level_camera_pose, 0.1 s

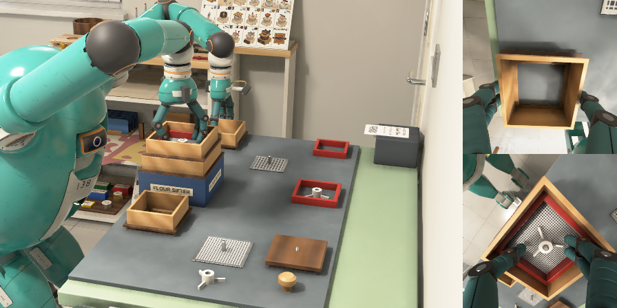R -112 548 1428, 0 100 0, 87 0 50, 60, tips 0 -30 145, 12 46 147, -12 47 147. L -22 639 1757, 0 100 0, -26 0 -97, 113, tips 0 66 146, 12 -64 147, -12 -64 146. Base. Camera 688, 0 38 93, 100 -1 0
R472637607500600500587500550060t500500500i500500500m500500500 L495660689500600500474500403113t500500500i500500500m500500500 B500500500

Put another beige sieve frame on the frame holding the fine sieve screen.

L495660689500600500474500403096t500476503i500520503m500520503
